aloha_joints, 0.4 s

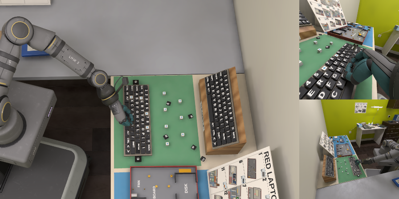R joints -94 68 -59 113 7 20 138, 475 178 12, 56 18 -81, 30 -95 0, 0, tips 15 34 89, 16 42 91, 5 37 59. Torso joints 530. Base. Camera 634 -398 1443, -7 43 -90, 97 25 4
[-1.639, 1.183, -1.023, 1.973, 0.126, 0.353, 2.404, 0.00, 0.015, 0.034, 0.089, 0.016, 0.042, 0.091, 0.005, 0.037, 0.059, 0.530, 0.000, 0.000, 0.000]

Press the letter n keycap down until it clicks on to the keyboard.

[-1.641, 1.175, -1.027, 1.977, 0.123, 0.353, 2.397, 0.00, 0.016, 0.043, 0.085, 0.018, 0.033, 0.086, 0.005, 0.037, 0.054, 0.530, 0.000, 0.000, 0.000]
